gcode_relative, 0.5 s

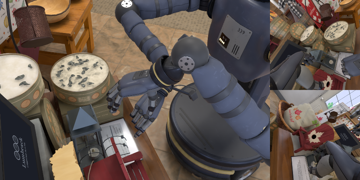R 530 90 574, 49 -4 -87, 66 67 34, 24, tips 15 20 125, 15 74 126, 7 44 74, -10 40 66, -22 39 60. L 587 150 780, 10 5 -99, -72 70 -4, 70, tips 15 -4 124, 21 -89 125, 4 -89 125, -12 -89 122, -27 -88 109. Camera 795 545 1302, -33 -61 -72, -89 45 2

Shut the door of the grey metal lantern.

T1 G91 G1 X3.5 Y26.6 Z35.7 A9.1 B-10.9 C-17.8 S52.1
T1 M100 (thumb) -0.1 -24.9 -0.6
T1 M100 (index) 0.0 24.6 -0.6
T2 G91 G1 X52.2 Y-40.6 Z-0.8 A2.5 B-1.4 C-21.3 S52.9
T2 M100 (thumb) 0.0 -3.4 0.0
T2 M100 (index) -0.1 6.0 -0.1
T2 M100 (middle) 0.1 5.6 0.1
T2 M100 (ring) 0.0 6.2 0.0
T2 M100 (little) -0.3 7.1 0.0
